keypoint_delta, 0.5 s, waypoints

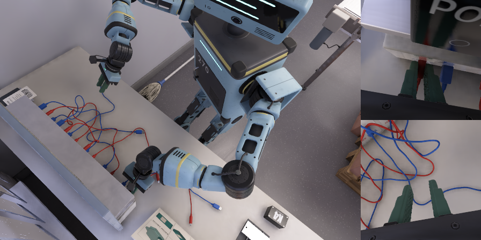R -231 856 634, -46 86 -24, -46 0 89, 27. L -58 949 200, -31 87 -38, -78 0 63, 11. Base. Camera 1008, 13 86 50, 99 -15 0

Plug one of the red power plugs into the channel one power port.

R500500500 L503500501483498510510499488 B500500500
